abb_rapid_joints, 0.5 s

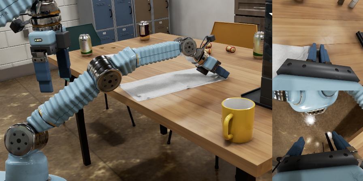R joints -60 18 -5 64 -11 114 52, 313 13 207, 0 0 -100, 0 100 0, 94. L joints 5 47 -52 40 28 39 168, 724 616 20, 66 43 -62, 53 -85 -2, 14. Torso joints 238. Camera 680 -666 439, -23 91 -35, 97 21 -8
T_ROB_R: MoveAbsJ [-59.7,17.9,-5.2,64.4,-10.9,113.9,51.5], vmax, fine, tool0;
T_ROB_R: g_MoveTo 94.0;
T_ROB_L: MoveAbsJ [5.4,46.8,-52.5,40.4,28.5,39.3,168.5], vmax, fine, tool0;
T_ROB_L: g_MoveTo 14.0;
Set_torso [238.4];

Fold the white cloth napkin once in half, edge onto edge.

T_ROB_R: MoveAbsJ [-59.6,18.0,-5.2,64.3,-10.9,113.9,51.5], vmax, fine, tool0;
T_ROB_L: MoveAbsJ [5.2,46.7,-52.3,41.2,28.6,38.6,168.2], vmax, fine, tool0;
T_ROB_L: g_MoveTo 7.0;
